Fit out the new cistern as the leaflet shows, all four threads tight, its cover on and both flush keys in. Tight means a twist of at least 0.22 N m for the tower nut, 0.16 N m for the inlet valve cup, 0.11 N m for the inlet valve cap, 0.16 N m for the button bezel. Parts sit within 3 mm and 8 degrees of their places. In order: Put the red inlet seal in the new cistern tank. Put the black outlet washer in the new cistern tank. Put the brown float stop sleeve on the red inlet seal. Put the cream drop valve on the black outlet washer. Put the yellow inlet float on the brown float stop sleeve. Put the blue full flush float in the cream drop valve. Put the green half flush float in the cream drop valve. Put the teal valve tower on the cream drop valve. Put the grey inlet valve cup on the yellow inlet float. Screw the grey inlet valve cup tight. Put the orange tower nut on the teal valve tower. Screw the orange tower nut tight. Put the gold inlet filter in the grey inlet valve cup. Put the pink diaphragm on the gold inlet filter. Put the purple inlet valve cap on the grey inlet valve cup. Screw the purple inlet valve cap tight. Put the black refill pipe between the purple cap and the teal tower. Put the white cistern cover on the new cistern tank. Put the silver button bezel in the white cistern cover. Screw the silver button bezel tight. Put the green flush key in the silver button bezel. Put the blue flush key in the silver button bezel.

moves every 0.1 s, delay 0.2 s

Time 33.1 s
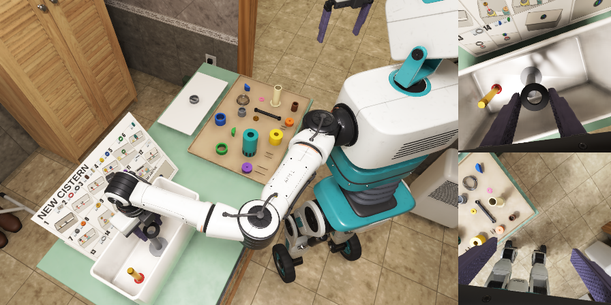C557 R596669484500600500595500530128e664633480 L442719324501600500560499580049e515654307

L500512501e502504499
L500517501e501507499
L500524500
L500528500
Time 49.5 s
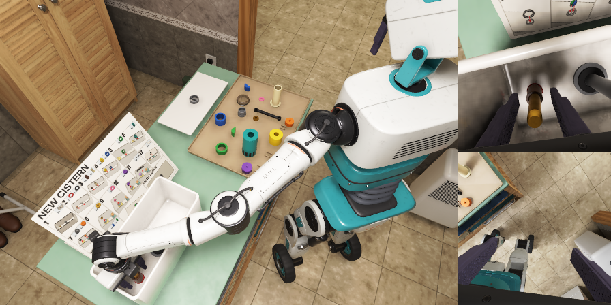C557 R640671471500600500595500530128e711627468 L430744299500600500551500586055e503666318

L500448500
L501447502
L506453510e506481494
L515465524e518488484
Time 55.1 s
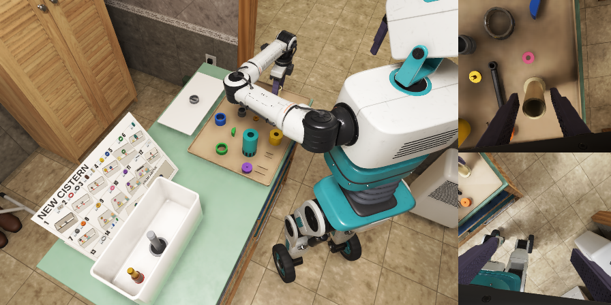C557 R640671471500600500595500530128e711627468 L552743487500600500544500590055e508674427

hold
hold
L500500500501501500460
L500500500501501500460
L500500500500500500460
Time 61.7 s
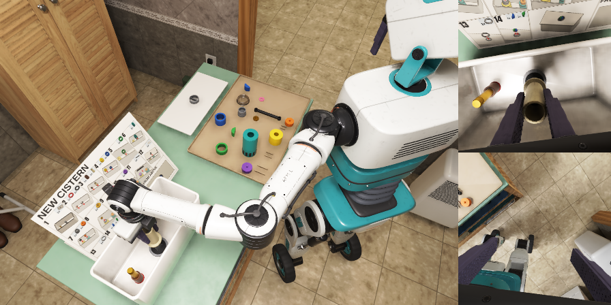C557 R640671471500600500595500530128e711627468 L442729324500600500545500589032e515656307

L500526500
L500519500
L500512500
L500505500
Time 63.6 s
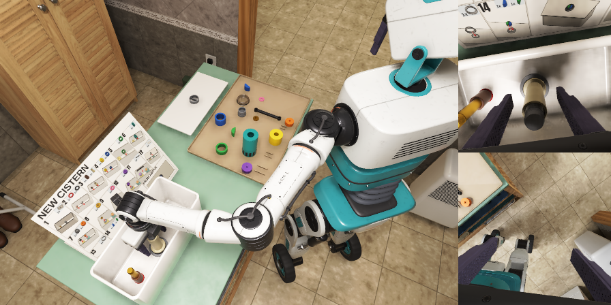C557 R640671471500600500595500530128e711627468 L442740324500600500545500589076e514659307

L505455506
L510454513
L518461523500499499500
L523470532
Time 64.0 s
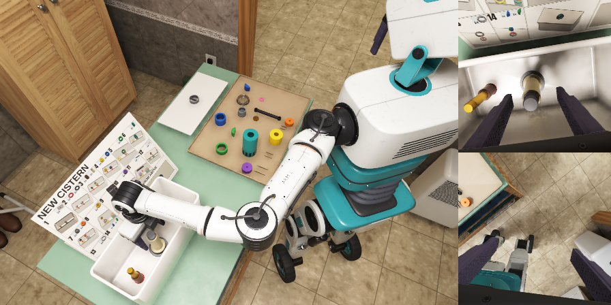C557 R640671471500600500595500530128e711627468 L443723327499600500545501589076e517653306

L527479539e506495497
L530487542500499499500e505499497
L531492543501498499500e500500500
L531496544e497499502
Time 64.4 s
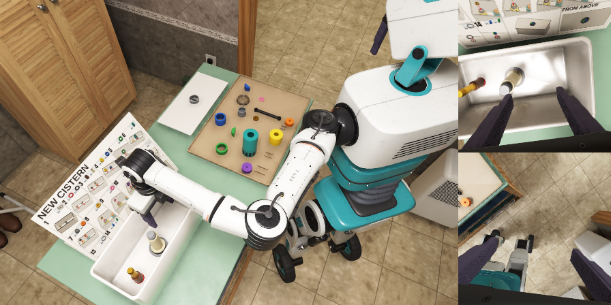C557 R640671471500600500595500530128e711627468 L454711341499600499544501590076e519650304

L532499544501499499500e495500503
L532501544e491499506
L533502544500499499500e487501508
L533504543
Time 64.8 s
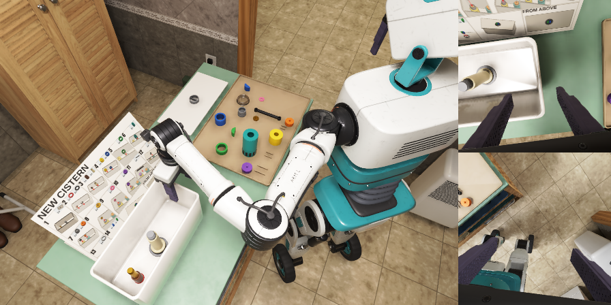C557 R640671471500600500595500530128e711627468 L468709361499600500542501591076e517650305

L533506542501499499500
L534508541
L534508541501499499500e476502521
L535508540e474505524
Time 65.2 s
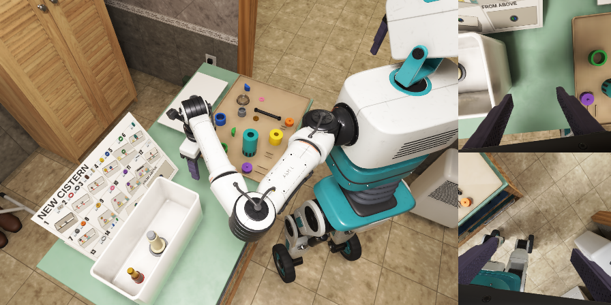C557 R640671471500600500595500530128e711627468 L482711380499600500541501591076e509649311

L536508539e472506530
L537507537500499499500
L538507536
L539508535
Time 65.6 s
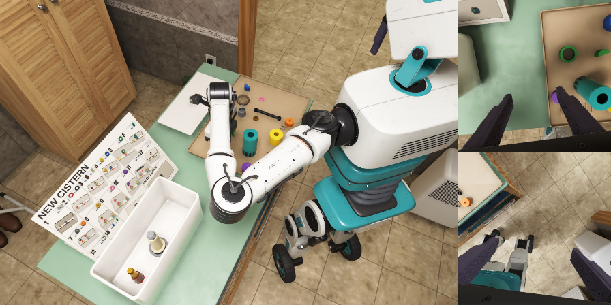C557 R640671471500600500595500530128e711627468 L500715399499600500540501592076e496651325

L540508534501499500500
L541508533
L542507532500499499500
L542509530500499499500
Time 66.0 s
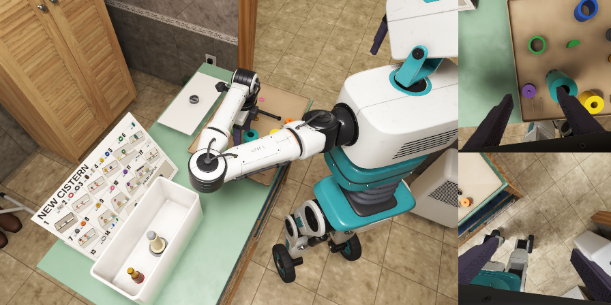C557 R640671471500600500595500530128e711627468 L516718413499600500539500592076e484656348

L542511529500499500500
L541516527500499500500e501517563
L538525525e507517555
L531527520501499500500
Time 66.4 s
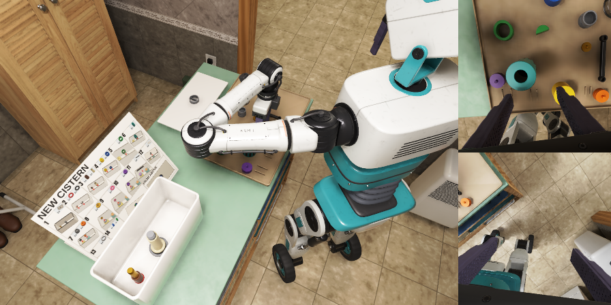C557 R640671471500600500595500530128e711627468 L535723427499600499538501593076e482664379

L522524514
L513516509
L506507504
hold
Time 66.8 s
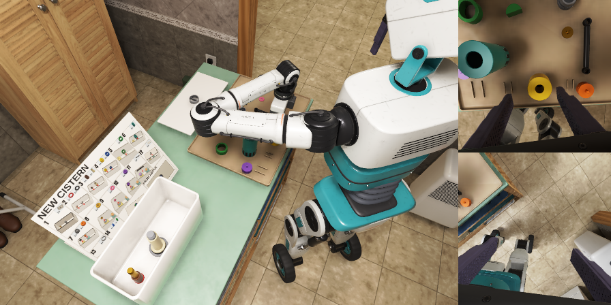C557 R640671471500600500595500530128e711627468 L547734435499600499537501593076e486671393

hold
hold
hold
L499510500
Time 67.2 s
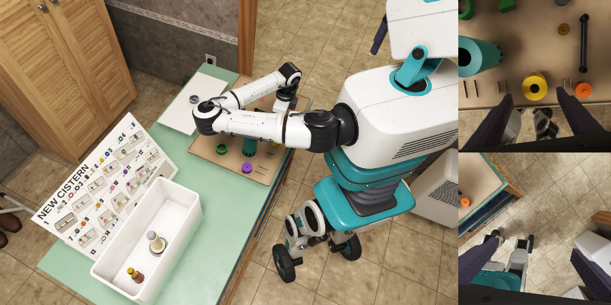C557 R640671471500600500595500530128e711627468 L548735435499600500537500593076e486671393

L499520500
L499526500
L499528501
L499525501
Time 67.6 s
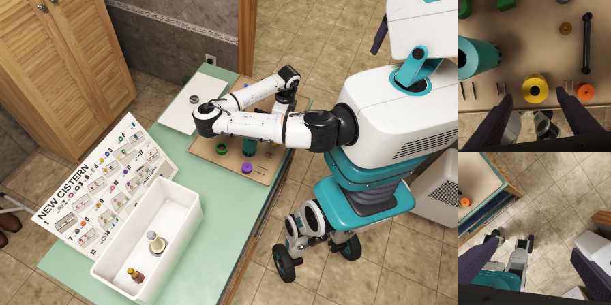C557 R640671471500600500595500530128e711627468 L547741435499600500537500593076e486675392

L500519500
L500514500
L500510500
L500505500
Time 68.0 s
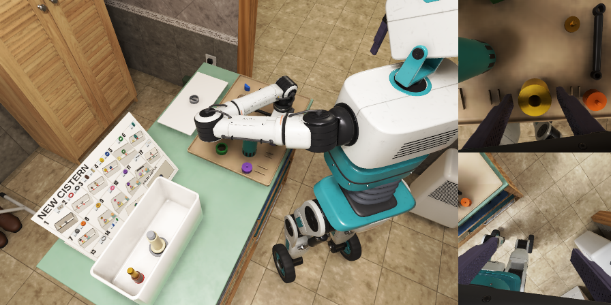C557 R640671471500600500595500530128e711627468 L547751435499600500537500593076e487678392

hold
hold
L500500500500500499460
L500500500500500499460
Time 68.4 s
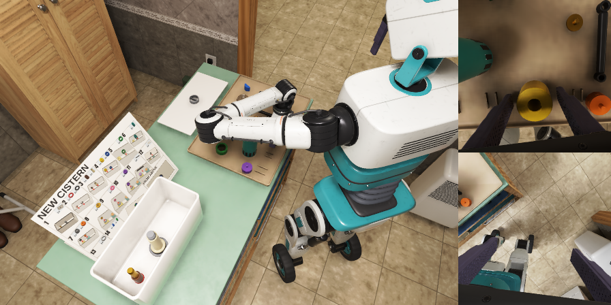C557 R640671471500600500595500530128e711627468 L547753436499600500537500593076e487679391

L500500500500500500460
hold
L500500499500500500460
L500500499500500500490
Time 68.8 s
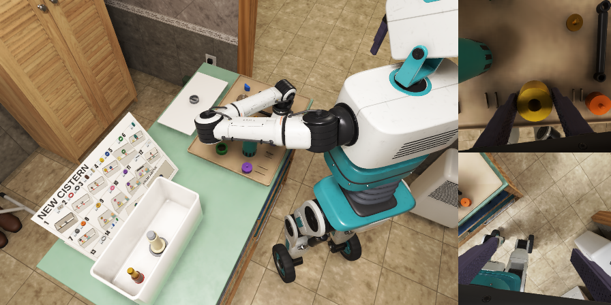C557 R640671471500600500595500530128e711627468 L547753436500600500537500593053e487679391

L499494500500500500490
L499483499500500500490
L495470497500499500500
L490459494500497500500e492477490
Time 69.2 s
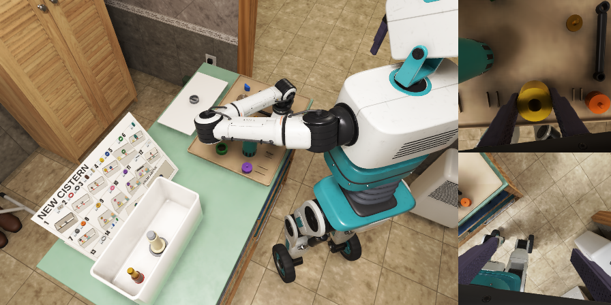C557 R640671471500600500595500530128e711627468 L547748435500600500537500593053e486677391

L486454490500497500500
L483454488499497500500
L478457485499496500500
L472463481499495500500
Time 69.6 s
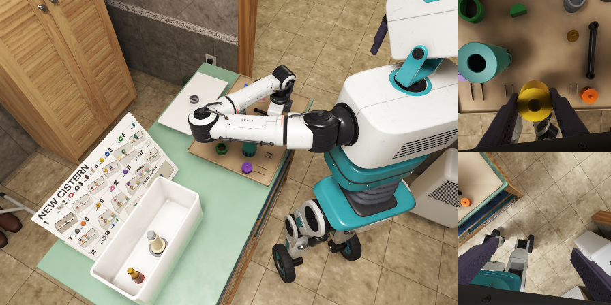C557 R640671471500600500595500530128e711627468 L541730431500600501532499595053e483667383

L466472477499494500500
L462483473499493500500
L460490471500493500500
L459492469500493500500
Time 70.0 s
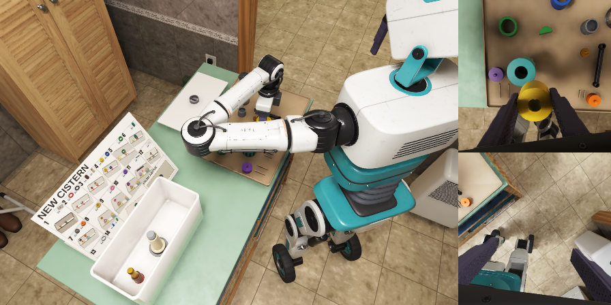C557 R640671471500600500595500530128e712627468 L526717421500600501524499597053e482659361

L459493468499493501500
L460493468499494501500e523490448
L462493466500494500500e527495453
L463493464500494500500
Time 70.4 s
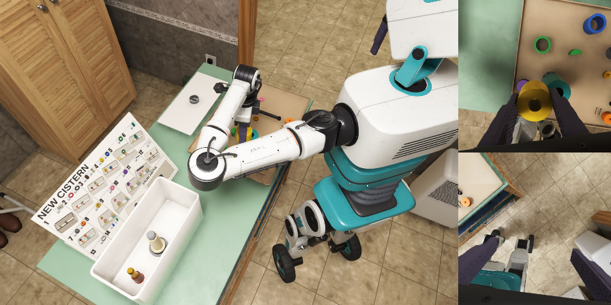C557 R640671471500600500595500530128e711627468 L508714407500600500514500599053e491653334

L463494463500494501500
L465494463499494501500
L466493462499493501500
L467493461499493501500e524499479
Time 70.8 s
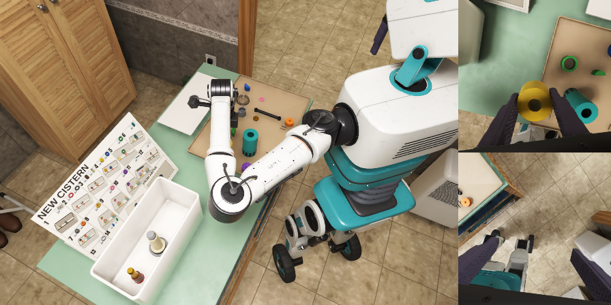C557 R640671471500600500595500530128e712627468 L492711390501600501504499600053e504650316

L468493460499494501500e522501482
L468493460499494500500e519500485
L468493459500493500500e517500488
L469495458500493501500e515501490
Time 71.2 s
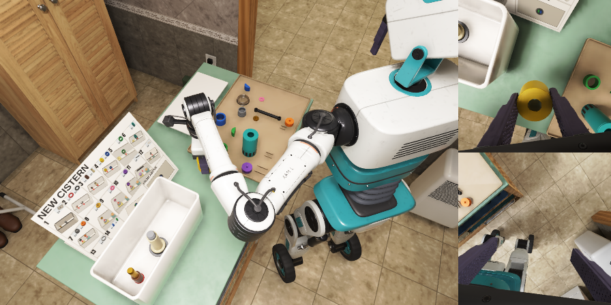C557 R640671471500600500595500530128e711627468 L478708372501600500494500600053e514650307

L471498458499493501500
L471500458499492501500
L470501457499492501500
L471502456499492501500e503502498
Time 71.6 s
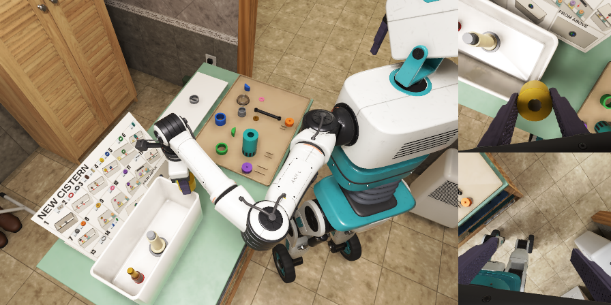C557 R640671471500600500595500530128e712627468 L465706353501600501483499599053e520650304

L471502457499492501500
L471503458499491501500
L471504457499491501500
L471504457499491501500
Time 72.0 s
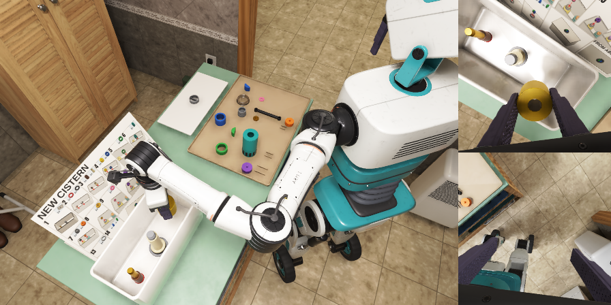C557 R640671471500600500595500530128e712627468 L452707334501600501470499595053e520650304

L471503457499491501500
L471503458499491501500e482503512
L474503463499492501500
L479503472499493501500
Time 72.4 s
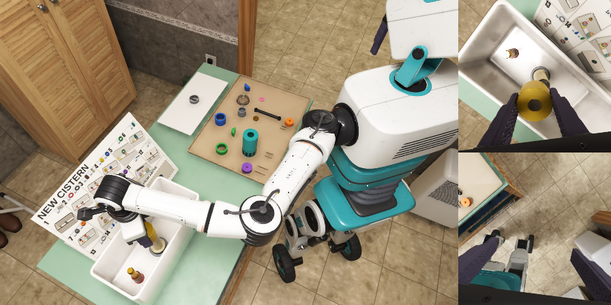C557 R640671471500600500595500530128e712627468 L440709314501600501457499590053e514650308

L486502483
L493500494499498501500
hold
L500500500499500500500
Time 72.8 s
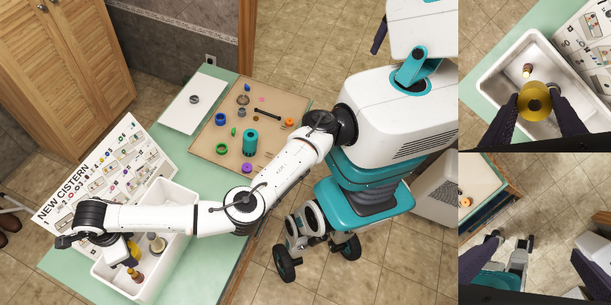C557 R640671471500600500595500530128e712627468 L434710306500600501451499587053e508650312

hold
L498505497
L494514492
L492523488
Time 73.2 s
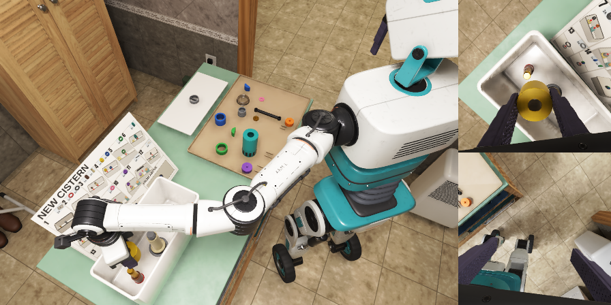C557 R640671471500600500595500530128e711627468 L433711305500600500451500587053e508650313

L491527486
L493524489
L497517495
L499512499
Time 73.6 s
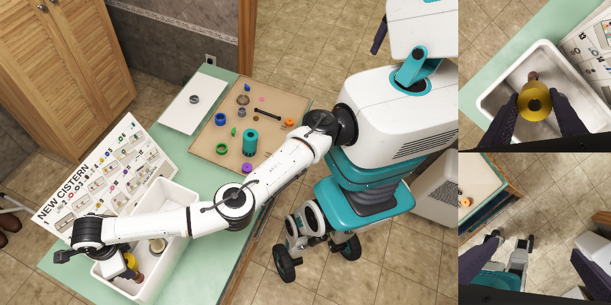C557 R640671471500600500595500530128e711627468 L430721300501600501451500587053e503655317

L500511499
L500515500
L500521500
L500525500
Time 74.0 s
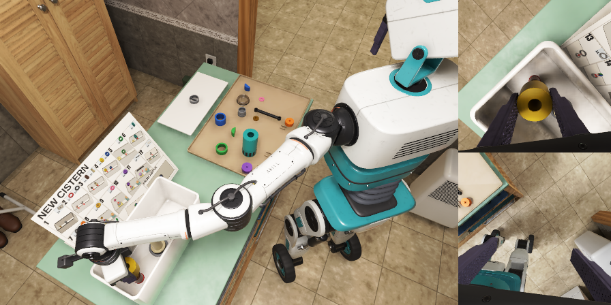C557 R640671471500600500595500530128e711627468 L430728299500600500451500587053e503658317

L500525500
L500521500
L500515500
L500508500
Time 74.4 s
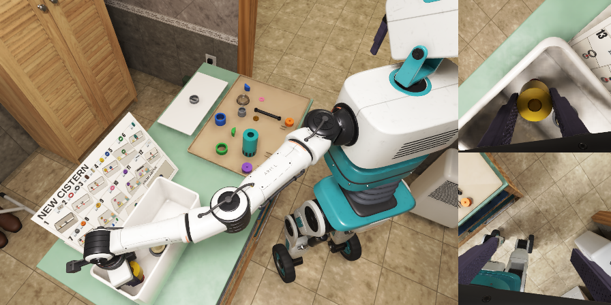C557 R640671471500600500595500530128e711627468 L430738299500600500451500587053e502663318

hold
L500500500
hold
hold
L500500501500500500518
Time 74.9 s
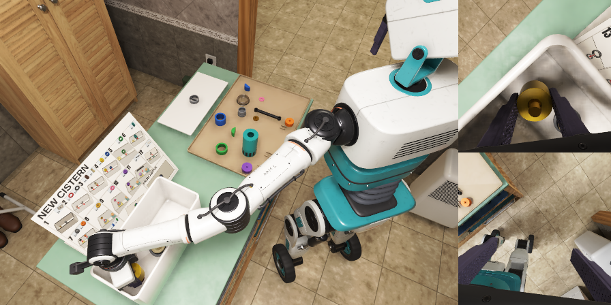C557 R640671471500600500595500530128e711627468 L430741299500600500451500587053e502664318

hold
hold
hold
hold
hold
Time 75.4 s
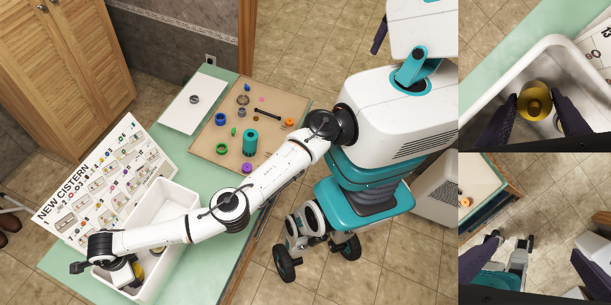C557 R640671471500600500595500530128e711627468 L430741299500600500451500587071e502664318

L500493500
L500479500e502493497
L501465502
L502455505500501500500
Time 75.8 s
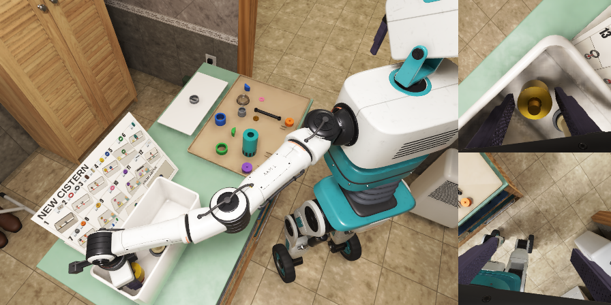C557 R640671471500600500595500530128e711627468 L430734300500600500451500587071e502662318

L507457516500502500500
L513468533500503500500
L517478544500504499500e519492485
L519484549501505499500e514496489
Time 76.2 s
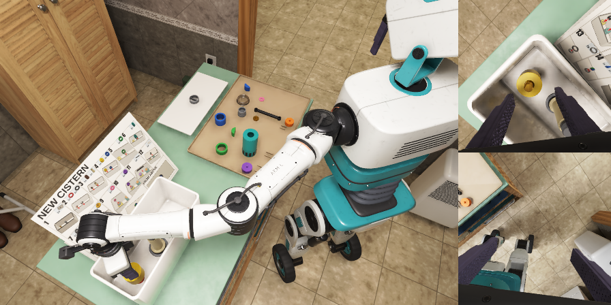C557 R640671471500600500595500530128e711627468 L434717310499600499454500589071e508653312

L520487550501505499500e511496492
L520487550501505499500e505498496
L520489550501505499500
L520493551501505499500
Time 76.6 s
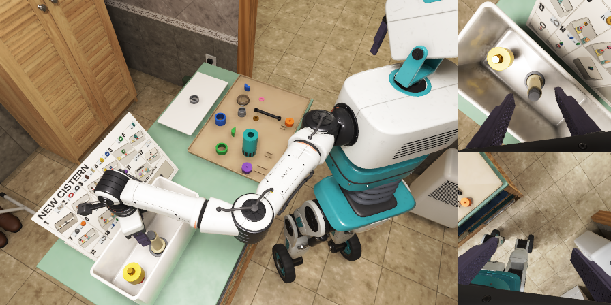C557 R640671471500600500595500530128e711627468 L441712329500600499460501592071e513652308

L520496552501505499500
L520499552501505499500
L520500552501505499500e490502508
L520500551501505499500e486505511
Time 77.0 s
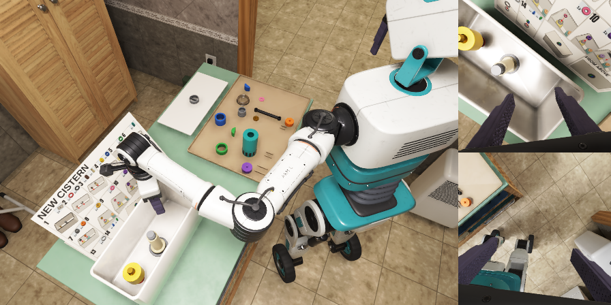C557 R640671471500600500595500530128e711627468 L450710351500600499467501595071e511650310

L520501551501505499500e484505513
L519503551501505500500
L519507550500505500500
L519511549500504499500
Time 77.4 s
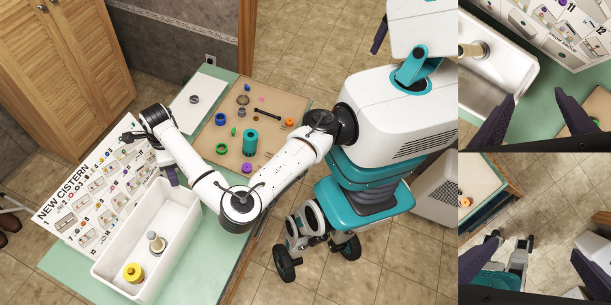C557 R640671471500600500595500530128e712627468 L458710374500600500475500597071e504651316

L519514548501504499500
L519516548501505500500e480507526
L519516548500505500500
L518516548500505500500
